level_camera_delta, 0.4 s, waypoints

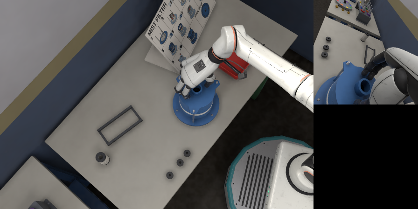R 44 1253 477, 0 100 0, -92 0 -39, 66, tips 21 23 177, 33 110 178, 9 110 178, -14 57 94, -30 55 85. Camera 2308, -9 95 31, 100 9 0

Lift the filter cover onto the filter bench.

R500500500500500500486t500507500i500492500m500492500r500500500l501500500
